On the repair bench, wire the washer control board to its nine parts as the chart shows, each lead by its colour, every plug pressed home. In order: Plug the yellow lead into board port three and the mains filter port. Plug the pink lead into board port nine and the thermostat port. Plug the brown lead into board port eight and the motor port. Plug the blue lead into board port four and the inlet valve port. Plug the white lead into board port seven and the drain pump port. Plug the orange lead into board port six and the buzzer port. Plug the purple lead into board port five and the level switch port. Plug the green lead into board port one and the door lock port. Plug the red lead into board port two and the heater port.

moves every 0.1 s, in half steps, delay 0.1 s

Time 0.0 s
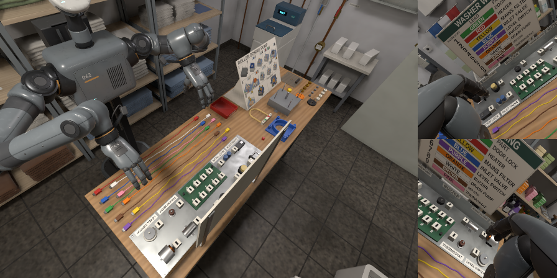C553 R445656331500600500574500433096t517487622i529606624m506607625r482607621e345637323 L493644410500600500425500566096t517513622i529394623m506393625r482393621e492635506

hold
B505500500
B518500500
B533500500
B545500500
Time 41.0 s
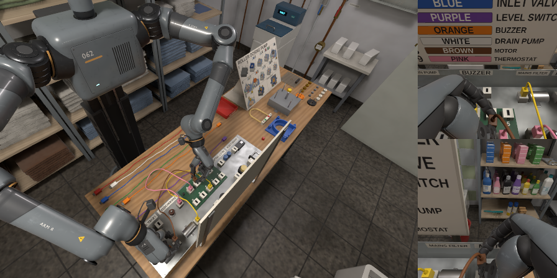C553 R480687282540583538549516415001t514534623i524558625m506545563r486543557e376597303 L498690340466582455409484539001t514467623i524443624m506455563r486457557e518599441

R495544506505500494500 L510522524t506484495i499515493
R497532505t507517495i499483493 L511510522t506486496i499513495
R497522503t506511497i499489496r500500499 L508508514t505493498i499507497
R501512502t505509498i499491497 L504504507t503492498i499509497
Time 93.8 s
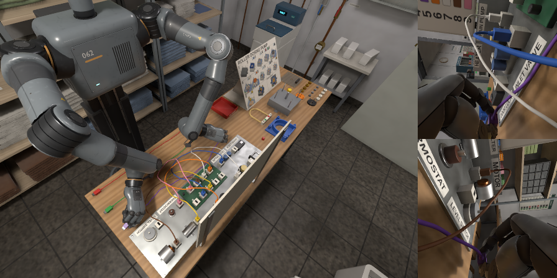C553 R435703300455571446558478422000t514535623i525559625m506545564r487541557e420595319 L529700403547570553415522548002t516467623i525441624m506456565r487459558e513599427

R512422498528502475500r500501500 L479408452473498523500t503486496i499513495r500499499
R512426498528502475500 L479414446473500523500t503485495i499515494
R515442495528502475500 L478432434473500523500t504483494i499517493
R520464492527502473500e414462480 L475456424472498523500t504485495i499515494
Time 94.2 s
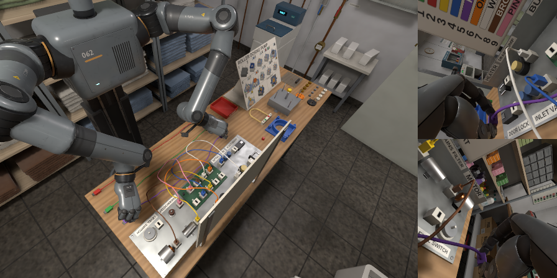C553 R439686300472590466553485417001t514535623i525559625m506545564r486542557e401569312 L523680389532588535411516543001t515465623i525441624m506455564r486457556e516579439

R524482489527502473500e409492476 L472476416472498525500t504488496i499513495m500499499
R525490486528502475500e416504480 L470490409472498525500t504490497i499511496
R524494484528502475500 L469498405470498524500t504492498i499509497
R525498486527500473500t507520493 L469500405470500524500t504489497i499511496
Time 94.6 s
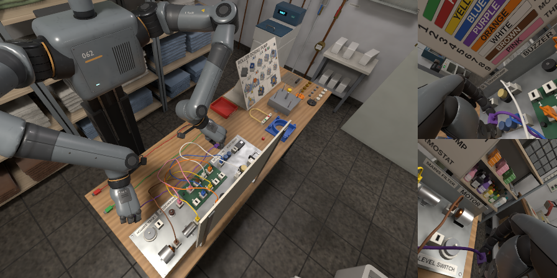C553 R445683298490599486549493413001t514535623i525559625m506545564r486543557e384568308 L516677369514598514408508539002t515466623i525440624m506454563r486457556e516580438

R526498488527500473500e443510492 L471500406470500524500t504487496i499514495
R524496489527502473500e443522492 L472500408470498524500t504485495i499515494
R523496487527502473500e448516495 L471498406470498524500t504483494i499517493
R523498487527502473500 L474500408470500524500t504481493i498519492
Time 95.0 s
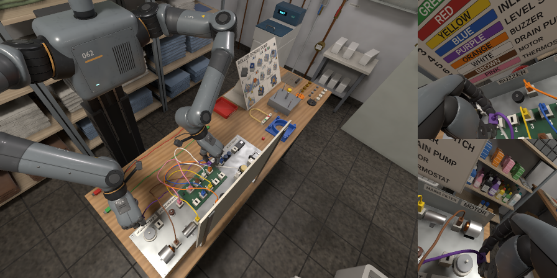C553 R451682297508600505548500412001t515535623i525559625m506545564r486543557e375571306 L510677350499600495407500537002t515466623i525441624m506454563r486457556e516584434

R524500489527502473500 L473504412470500524500
R524500490528502475500t508520493i498478490 L474508416470498526500
R523506493528500475500 L478522427472498523500t506482494
R521518494527502473500 L482546449473500521500
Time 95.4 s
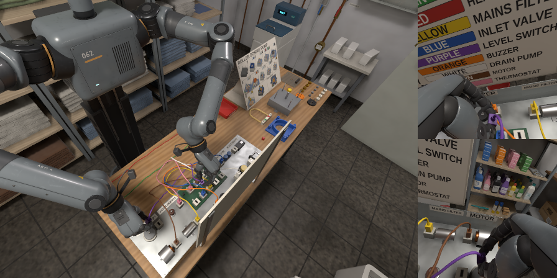C553 R458682295529592527548510413001t516534623i525559625m506545564r486543557e369574306 L503678328479593471408490537001t513465623i525441624m506454563r486457556e514594428

R514538498524502476500 L487566471474500518500
R509560503519502482500 L490576488479498515500
R507564510514500485500 L494570502488498510500t508482494
R504552513510500491500 L496552507495500504500t505481493
